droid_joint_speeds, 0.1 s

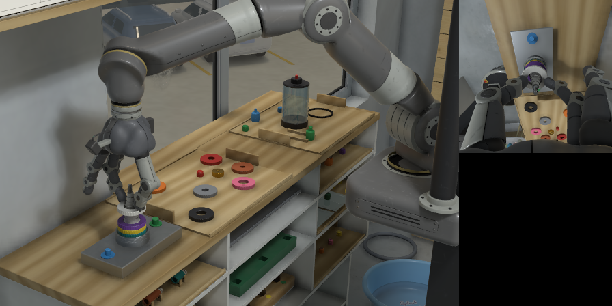R joints -59 40 -9 67 -20 87 32, 453 537 128, 1 -1 -100, 99 -11 1, 31, tips 0 -27 176, 30 98 175, 0 27 179, -30 94 176. Torso joints 664. Base. Camera -487 1555 812, 52 -76 -39, -82 -57 1

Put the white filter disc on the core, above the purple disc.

[0.00, -0.01, 0.00, 0.02, 0.01, -0.02, 0.01, 0.90, 0.000, 0.000, 0.000, 0.000, 0.000, 0.000, 0.000, 0.000, 0.000, 0.000, 0.000, 0.000, 0.000, 0.000, 0.000, 0.00]
